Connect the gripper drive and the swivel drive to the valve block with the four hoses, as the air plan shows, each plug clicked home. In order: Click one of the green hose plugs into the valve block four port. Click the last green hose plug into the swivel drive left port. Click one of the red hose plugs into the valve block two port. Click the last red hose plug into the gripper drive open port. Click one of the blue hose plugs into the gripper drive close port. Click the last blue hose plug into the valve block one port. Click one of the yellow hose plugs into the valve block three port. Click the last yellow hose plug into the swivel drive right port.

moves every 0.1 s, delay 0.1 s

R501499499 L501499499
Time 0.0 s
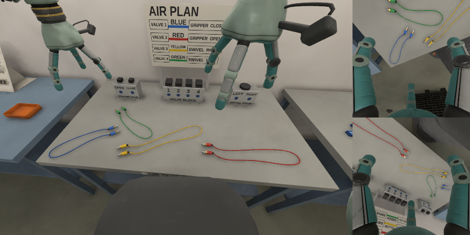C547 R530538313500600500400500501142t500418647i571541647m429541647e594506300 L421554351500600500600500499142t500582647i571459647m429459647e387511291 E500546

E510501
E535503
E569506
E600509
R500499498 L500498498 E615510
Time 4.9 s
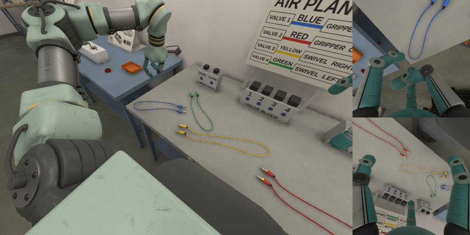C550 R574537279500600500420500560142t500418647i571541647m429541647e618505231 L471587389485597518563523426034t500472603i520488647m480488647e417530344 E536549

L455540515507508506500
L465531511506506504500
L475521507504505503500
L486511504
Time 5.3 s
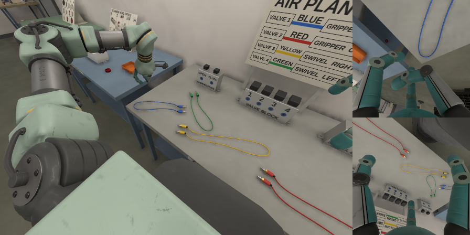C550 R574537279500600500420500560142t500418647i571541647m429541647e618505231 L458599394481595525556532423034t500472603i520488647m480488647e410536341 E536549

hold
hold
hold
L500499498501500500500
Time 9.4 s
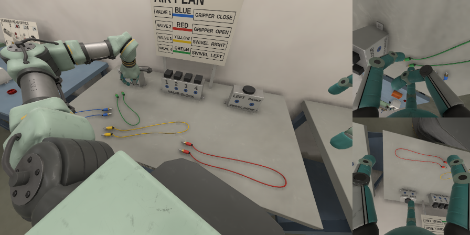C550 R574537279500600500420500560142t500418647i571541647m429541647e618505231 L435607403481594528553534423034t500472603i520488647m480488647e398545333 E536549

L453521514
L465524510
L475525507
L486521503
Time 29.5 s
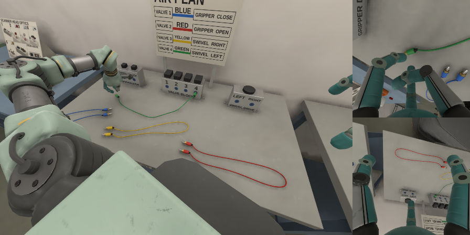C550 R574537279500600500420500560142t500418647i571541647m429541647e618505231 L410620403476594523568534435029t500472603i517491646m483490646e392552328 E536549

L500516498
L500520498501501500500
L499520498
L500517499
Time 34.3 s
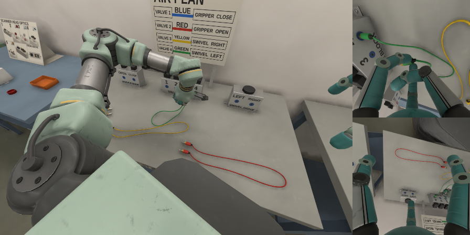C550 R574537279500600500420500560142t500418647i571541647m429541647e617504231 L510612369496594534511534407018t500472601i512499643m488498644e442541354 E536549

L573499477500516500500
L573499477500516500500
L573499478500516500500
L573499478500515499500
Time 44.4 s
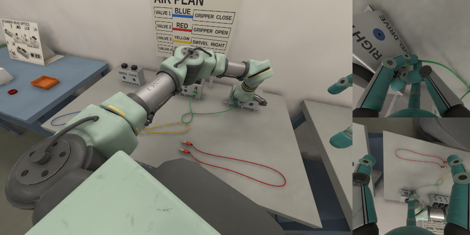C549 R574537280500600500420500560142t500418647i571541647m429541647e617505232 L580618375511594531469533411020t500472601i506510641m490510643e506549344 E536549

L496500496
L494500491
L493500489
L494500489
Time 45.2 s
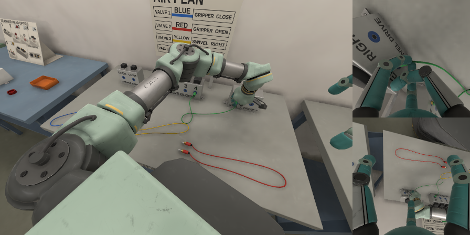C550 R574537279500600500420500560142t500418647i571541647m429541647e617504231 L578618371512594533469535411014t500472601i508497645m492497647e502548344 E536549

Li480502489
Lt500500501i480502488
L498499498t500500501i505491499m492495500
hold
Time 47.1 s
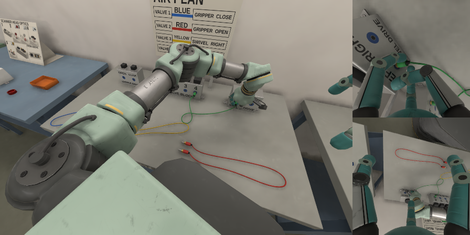C550 R574537279500600500420500560142t500418647i571541647m429541647e617504231 L578618370511594533469534411029t500472602i517490647m484490646e502547345 E536549

L492478483500499500500
L486473473500496500500
L479472464500491500500
L469477458500483500500
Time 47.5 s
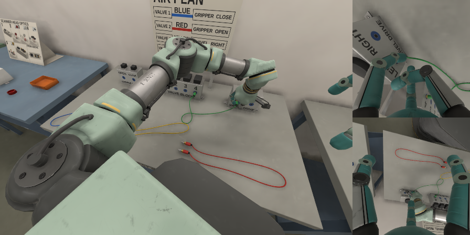C550 R574537279500600500420500560142t500418647i571541647m429541647e617505231 L575611363510594533472535410029t500471602i517490647m484490646e499542346 E536549

L460484455500474500500
L452492456500465500500
L446498457499459500500e490496504
L443500459500455500500e489501505
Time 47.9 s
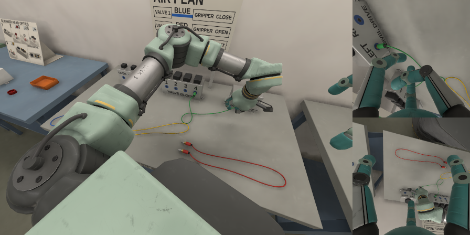C550 R574537279500600500420500560142t500418647i571541647m429541647e617505231 L561607349500594535502535406029t500472602i517490647m484490646e495536347 E536549

L442501460499453501500
L442501461500452501500
L441501461499452501500
L441503461500453501500
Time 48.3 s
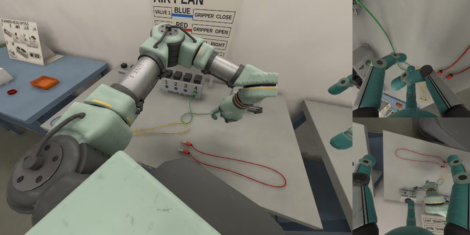C550 R574537279500600500420500560142t500418647i571541647m429541647e617505231 L543608337483594530548534419029t500471602i517490647m484490646e491537349 E536549

L441505462499453501500
L445511465500456501500e476531512
L450517470500460501500
L460522476500468501500
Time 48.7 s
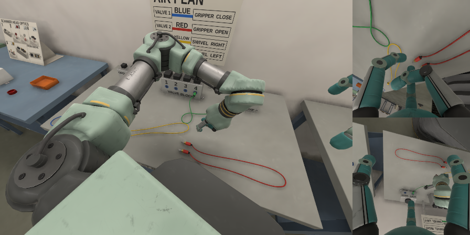C550 R574538279500600500420500560142t500418647i571541647m429541647e617505231 L525611326471594519580534451029t500471602i517490647m484490646e484546353 E536549

L470524482500476501500
L481521488500486500500
R499499499 L490517493500493500500
L496510497
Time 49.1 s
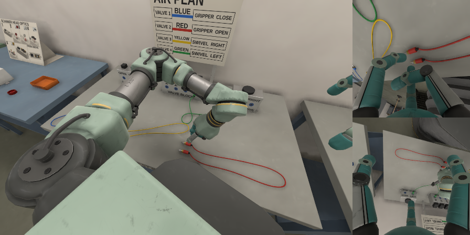C550 R574538279500600500420500560142t500418647i571541647m429541647e617505231 L517618321468594512588535468029t500471602i517490647m484490646e479555354 E536549

hold
hold
L499500499
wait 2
L499504499
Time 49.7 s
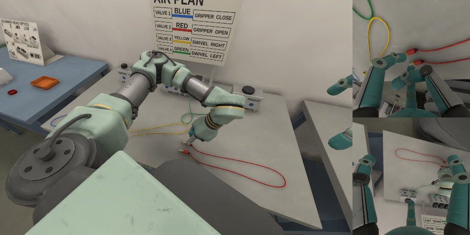C550 R574538279500600500420500560142t500418647i571541647m429541647e617505231 L517620321467594512589535469029t500471602i517490647m484490646e479556354 E536549

L499510499
L499516499
L499520499
L499520499
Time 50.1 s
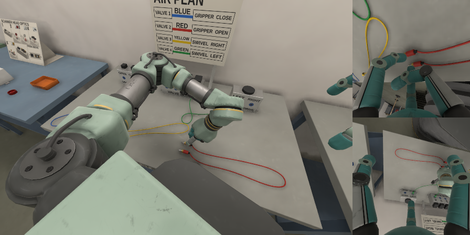C550 R574538279500600500420500560142t500418647i571541647m429541647e617505231 L517624321467594512588535469029t500471602i517490647m484490646e479559354 E536549

L499518499
L499514499
L500510499
hold
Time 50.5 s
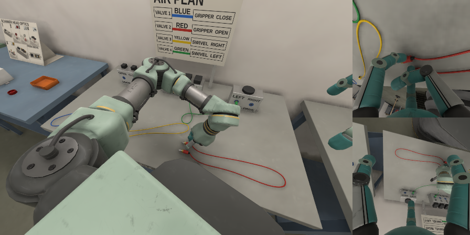C550 R574538279500600500420500560142t500418647i571541647m429541647e617505231 L516629321467594512588535469029t500471602i517490647m484490646e479563353 E536549

hold
hold
hold
L499499499i492505500m508505501
Li484509491m516510491
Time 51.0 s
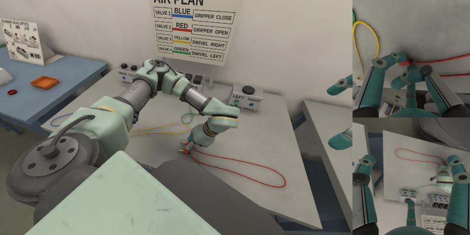C550 R574538279500600500420500560142t500418647i571541647m429541647e617505231 L517631321467594512588535469027t500471602i515491647m485491647e479563353 E536549

Li484509491m516510491
Li483508490m517508490
Li482504489m519504489
Li481502489m520501489
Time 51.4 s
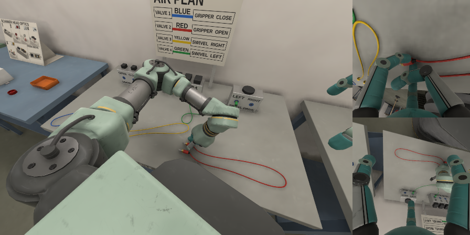C550 R574538279500600500420500560142t500418647i571541647m429541647e617505231 L517631320467594512588535469018t500472602i512498644m489499644e479563353 E536549

Li481501490
Lm519501490
Lt500500498
hold
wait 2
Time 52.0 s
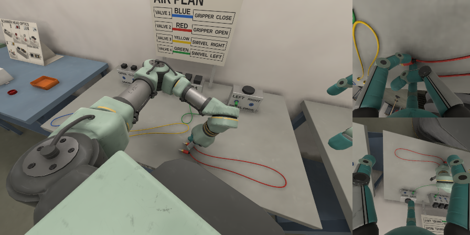C550 R574538279500600500420500560142t500418647i571541647m429541647e617505231 L517631320467594512588535469018t500472600i512498644m489499644e479563353 E536549

L499496500
L499492500
L499484501
L498477503499503500500
L495470510499508500500
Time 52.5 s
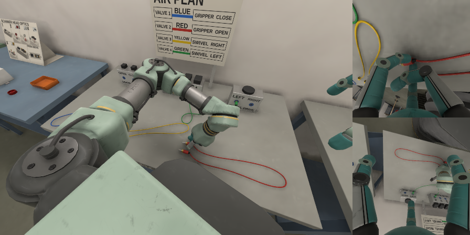C550 R574538279500600500420500560142t500418647i571541647m429541647e617505231 L516628321467594512588535469018t500472600i512498644m489499644e479561353 E536549

L491466519500515500500
L485467531500524500500e473462506
L480470541500532500500e461462506
L476477550500538500500
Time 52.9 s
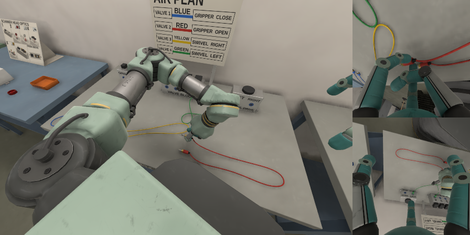C550 R574538279500600500420500560142t500418647i571541647m429541647e617505231 L514619326469594516584534457018t500472600i512498644m489499644e475552355 E536549

L473483556500543500500
L471490560500545500500
L470494562500547500500
L469497564500547500500
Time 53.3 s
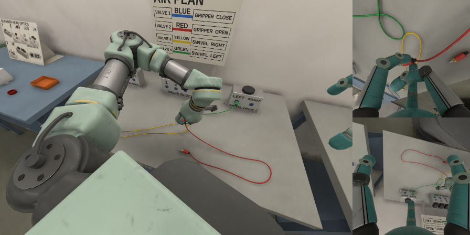C550 R574538279500600500420500560142t500418647i571541647m429541647e617505231 L506613346481594528553534422018t500471600i512498644m489499644e452540356 E536549

L469498564500548500500
L469499565500548500500
L470501565501547500500
L474503563501542500500
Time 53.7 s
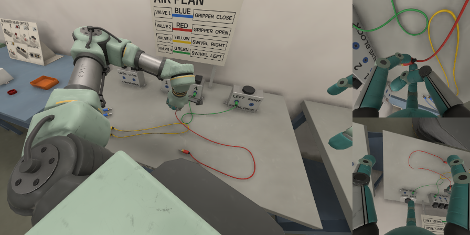C550 R574538279500600500420500560142t500418647i571541647m429541647e618505231 L497613366497595533507533406018t500472600i512498644m489499644e429540351 E536549

L480506559501536500500
L490509553501526500500
L498511546501517500500
L504510538501509500500
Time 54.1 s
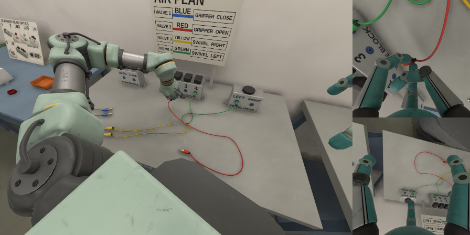C550 R574538279500600500420500560142t500418647i571541647m429541647e618505231 L492615383509594532475533409018t500472600i512498644m489499644e421542348 E536549

L507507529
L506504520
L504501512
L502499506
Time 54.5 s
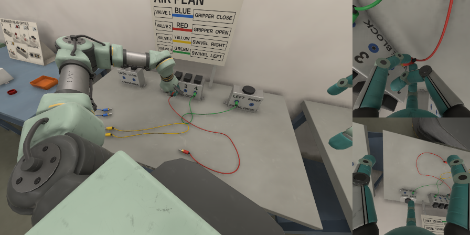C550 R574538279500600500420500560142t500418647i571541647m429541647e618505231 L494619395511594531467533411018t500472600i512498644m489499644e424544350 E536549

hold
hold
hold
hold
hold
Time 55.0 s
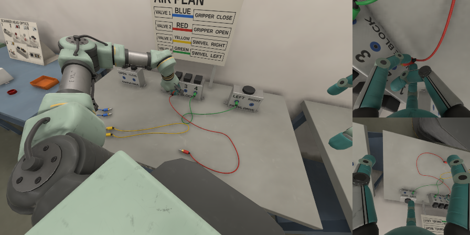C550 R574538279500600500420500560142t500418647i571541647m429541647e618505231 L494619396511594531468533412018t500471600i512498644m489499644e425544350 E536549

L501498498500501500500
hold
hold
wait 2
L501498501499500500500
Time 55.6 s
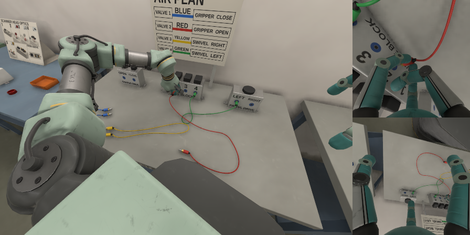C550 R574538279500600500420500560142t500418647i571541647m429541647e618505231 L494619396512594531467533412018t500472600i512498644m489499644e425544350 E536549

L502497504
L503497507499501500500
L504497508499501501500
L504498509
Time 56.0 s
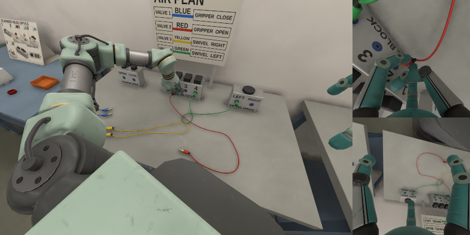C550 R574538279500600500420500560142t500418647i571541647m429541647e618505231 L495619398512595530466532411018t500472600i512498644m489499644e427544350 E536549

L504498509
L503498509
L503498508
L503498508
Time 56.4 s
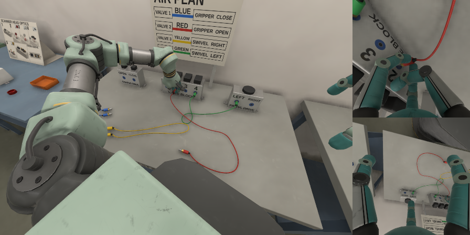C550 R574538279500600500420500560142t500418647i571541647m429541647e618505231 L496619401511595529466531411018t500471600i512499644m489500644e429544351 E536549

L503498507
hold
L502498503
hold
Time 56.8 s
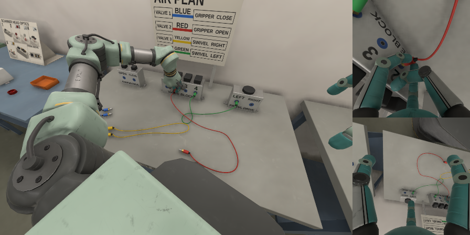C550 R574538279500600500420500560142t500418647i571541647m429541647e618505231 L496619402511595529466531411018t500472600i512500643m489501643e431544352 E536549

L501498502
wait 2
Lt500500501i508495499m492495499
Lt500500502
Li508495499m492495499
Li508494501m492494501
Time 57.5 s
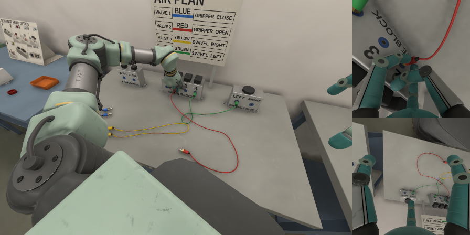C550 R574538279500600500420500560142t500418647i571541647m429541647e618505231 L497619403511595529466531411023t500471601i515497642m485498642e431544352 E536549

Li502495503m498495503
Lt500501498i498497503m502496503
Li496499503m504498503
Li497499502m503499502
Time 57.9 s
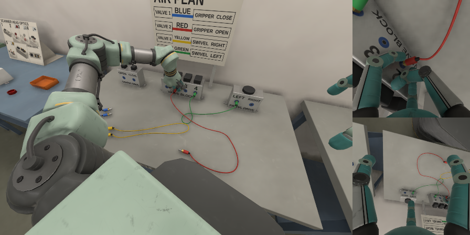C550 R574538279500600500420500560142t500418647i571541647m429541647e618505231 L497619403511595529466531411031t500472601i520491645m481492645e431544352 E536549

Li498499501
Lm501499501
Lt500499501
hold
Lt500499502
Lt500500501
L500498497
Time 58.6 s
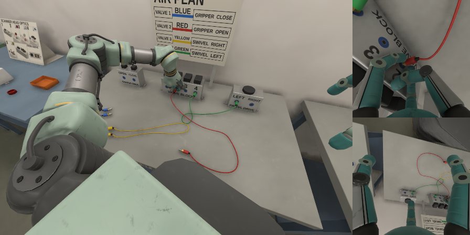C550 R574538279500600500420500560142t500418647i571541647m429541647e618505231 L497619403511595529466531411029t500471602i517490646m483490647e431544352 E536549

L499499495
L498499491501499499500
L496500487502498499500
L496500486502497499500
L496500487502497499500
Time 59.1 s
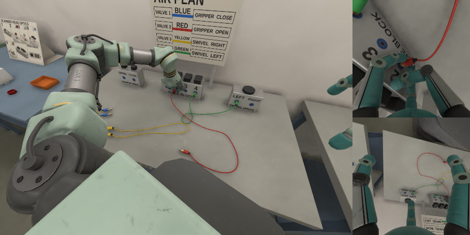C550 R574538279500600500420500560142t500418647i571541647m429541647e618505231 L496619401511595531467533411029t500472602i517490646m483490647e428544351 E536549

L498500490
hold
hold
hold
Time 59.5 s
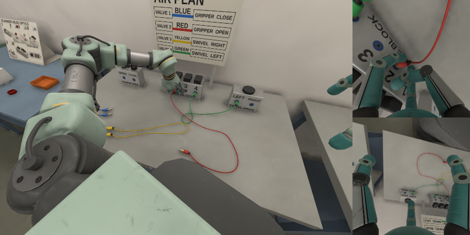C550 R574538279500600500420500560142t500418647i571541647m429541647e618505231 L495619398511594532469534411029t500472602i517490646m483490647e427545350 E536549

hold
hold
Li490506498m512507497
hold
Li489506498m512507497
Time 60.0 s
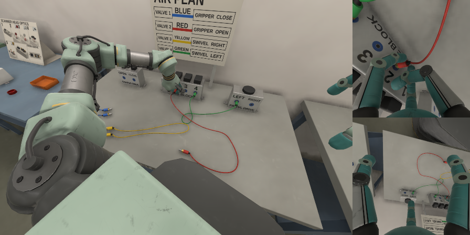C550 R574538279500600500420500560142t500418647i571541647m429541647e618505231 L495620398511594532469534411021t500472602i513493646m488494646e427545350 E536549

Li489506496m512506495
Li488505496m514506494
Li486505494
Lt500500499i484504493
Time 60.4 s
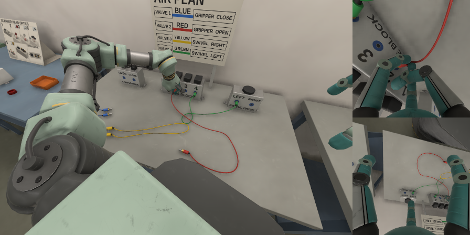C550 R574538279500600500420500560142t500418647i571541647m429541647e618505231 L495619398511594532469534411015t500472602i509497646m491497646e427545350 E536549

Lt500500498i481504489
Li480503488
hold
L499499498
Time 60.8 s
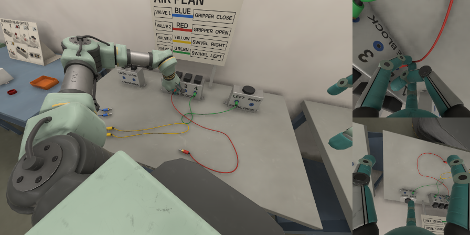C550 R574538279500600500420500560142t500418647i571541647m429541647e618505231 L495619398512594532469534411014t500472600i506497645m490497647e426545350 E536549

hold
hold
L500499499
L500498500
L501498503
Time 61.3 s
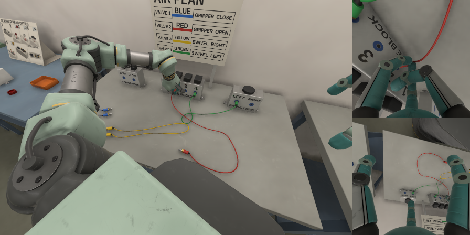C550 R574538279500600500420500560142t500418647i571541647m429541647e618505231 L495619398511594532469534411014t500472600i506497645m490497647e426545350 E536549

L502497505
L503497508
L503497510
L504497511
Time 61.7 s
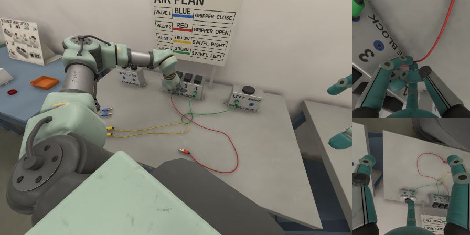C550 R574538279500600500420500560142t500418647i571541647m429541647e618505231 L496619399511594531469533411014t500472600i506501644m489501647e428545351 E536549

L504497512t500500501i494495499
L505497514i491490498
L505498515t500500502
L505498515i491489498
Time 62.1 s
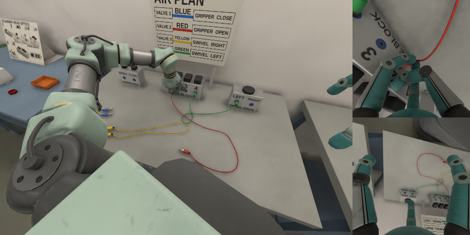C550 R574538280500600500420500560142t500418647i571541647m429541647e618505232 L496619402511595531469533411016t500472601i507506642m490506645e430545352 E536549

L504498514i491489499
L504498513i492488500
hold
hold
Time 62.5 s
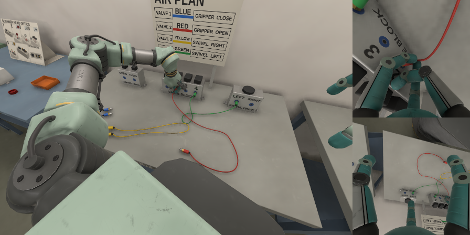C549 R574538280500600500420500560142t500418647i571541647m429541647e618505232 L497619404511595531469532411019t500472603i507509641m491509643e432545353 E536549

hold
L502498504
L500499500
L498499494
